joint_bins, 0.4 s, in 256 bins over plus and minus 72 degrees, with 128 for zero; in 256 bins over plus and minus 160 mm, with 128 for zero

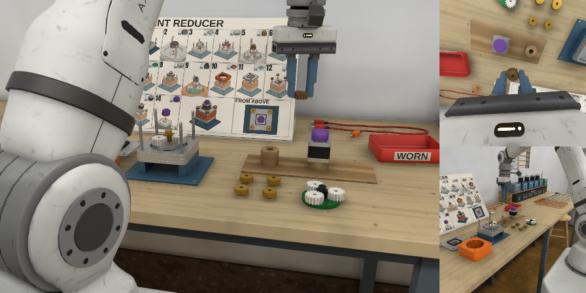R joints 20 28 87 0 66 -38, 596 -192 146, -1 1 -100, -31 95 1, 25. Torso joints 405. Base. Camera -222 -220 334, 91 21 -35, 22 -97 -1

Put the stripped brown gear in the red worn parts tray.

139 142 104 127 137 124 53 128 128 128 128
